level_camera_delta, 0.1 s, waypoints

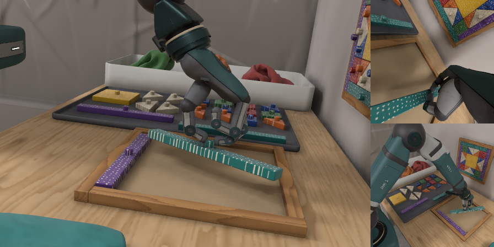R 55 183 517, -10 97 -23, 99 10 -2, 2, tips 18 32 107, 19 56 109, 7 44 67. Base. Camera 1033, 3 28 96, 100 -9 0

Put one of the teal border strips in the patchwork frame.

R497519492496496499498t500501499i501496497m500500500 B500500500
